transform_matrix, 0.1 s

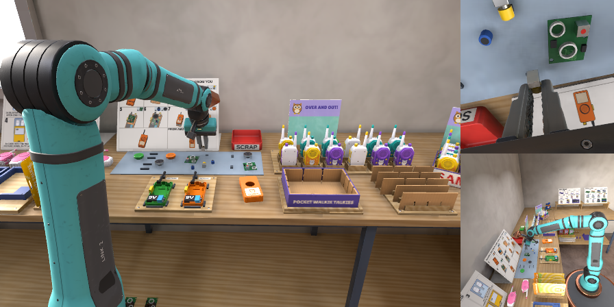R 557 471 53, 21 31 -93, -83 56 0, 11. Base. Camera 97 -479 523, 47 77 -43, 85 -53 -2
matrix: -0.519 -0.827 0.215 0.557 -0.767 0.562 0.309 0.471 -0.376 -0.004 -0.926 0.053; gripper: 0.011
base: 0.000 0.000 0.000

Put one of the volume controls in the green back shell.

matrix: -0.519 -0.828 0.213 0.505 -0.768 0.561 0.308 0.438 -0.375 -0.004 -0.927 0.069; gripper: 0.008
